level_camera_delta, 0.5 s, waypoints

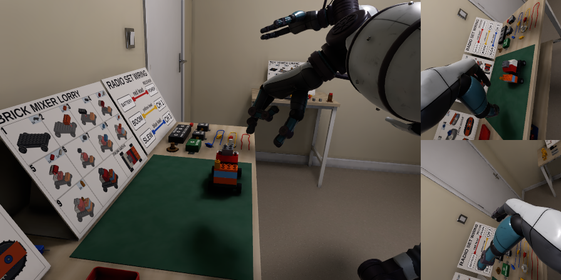R 224 -36 1108, -95 25 -17, -12 22 97, 119, tips 21 -14 152, 30 130 154, 6 130 155. L 133 202 599, -37 90 -24, 63 5 -77, 39, tips 21 -17 153, 21 -99 155, 9 -54 92. Base. Camera 414, 1 35 94, 100 -4 0

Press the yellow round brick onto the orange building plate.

done
